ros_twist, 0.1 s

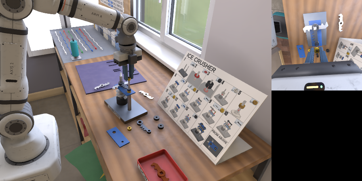R 514 63 202, 1 0 -100, 97 25 1, 17. Camera 266 -694 643, 29 79 -54, 94 -35 0

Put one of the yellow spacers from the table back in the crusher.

twist: {linear: {x: 0.000, y: 0.001, z: -0.071}, angular: {x: 0.00, y: 0.00, z: 0.00}}
gripper: {position: 0.000}
